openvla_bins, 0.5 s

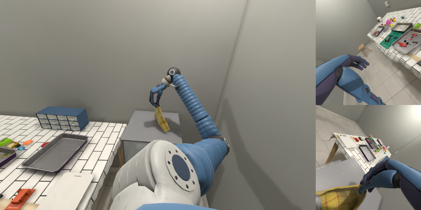R -10 2 874, -8 90 44, -98 2 -22, 2, tips 14 25 145, 23 43 141, 6 43 143, -10 41 138. L -743 176 163, -3 90 44, 100 6 -5, 116, tips 15 27 139, 23 -111 142, 6 -111 142, -10 -112 137. Camera 695, 3 -90 -44

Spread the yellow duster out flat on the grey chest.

134 111 123 127 128 133 0 128 128 128 128 128 128 128 128 128 128 128 128 128 128 128 128 128 128 255 128 128 128 128 128 128 128 128 128 128 128 128
